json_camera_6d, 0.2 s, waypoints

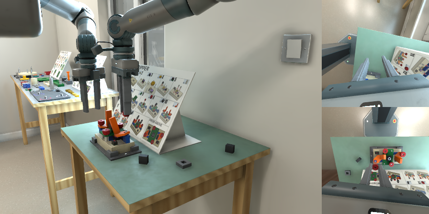R -115 9 821, 1 97 25, -43 -23 87, 23. L -287 4 1042, 0 97 25, 58 -21 79, 50. Base. Camera 367, 0 -97 -25
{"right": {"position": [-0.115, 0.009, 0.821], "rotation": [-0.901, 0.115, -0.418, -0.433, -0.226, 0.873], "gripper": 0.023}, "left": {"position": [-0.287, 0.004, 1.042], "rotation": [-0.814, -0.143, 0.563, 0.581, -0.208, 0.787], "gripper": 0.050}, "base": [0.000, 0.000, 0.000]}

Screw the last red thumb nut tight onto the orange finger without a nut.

{"right": {"position": [-0.115, 0.013, 0.822], "rotation": [-0.901, 0.114, -0.418, -0.433, -0.229, 0.872], "gripper": 0.017}, "left": {"position": [-0.287, 0.003, 1.042], "rotation": [-0.814, -0.143, 0.563, 0.581, -0.208, 0.787], "gripper": 0.050}, "base": [0.000, 0.000, 0.000]}
